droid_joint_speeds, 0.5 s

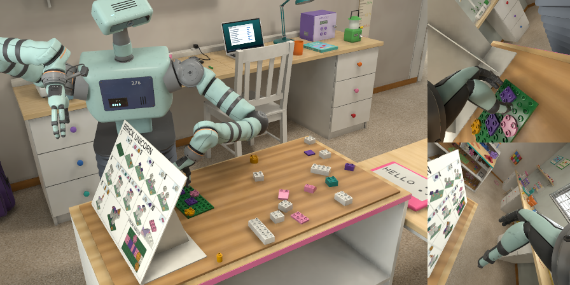R joints 135 74 -96 116 -118 86 -132, 515 -152 332, 3 0 -100, 100 0 3, 81, tips 13 -10 103, 18 89 104, 3 89 105. L joints 37 53 -28 120 102 -85 -2, 423 146 44, 0 -1 -100, -18 98 -1, 44, tips 13 -12 105, 20 -68 105, 6 -69 105. Torso joints 172. Base. Camera 1622 111 797, -89 12 -45, 15 99 -4

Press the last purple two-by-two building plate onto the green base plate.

[0.00, 0.00, 0.00, 0.00, 0.00, 0.00, 0.00, 0.00, 0.000, 0.000, 0.000, 0.000, 0.000, 0.000, 0.000, 0.000, 0.000, -0.03, -0.01, -0.01, -0.01, -0.03, 0.02, -0.03, 0.48, 0.000, 0.005, 0.000, 0.000, 0.001, -0.001, 0.000, 0.001, 0.000, 0.000, 0.000, 0.000, 0.000]
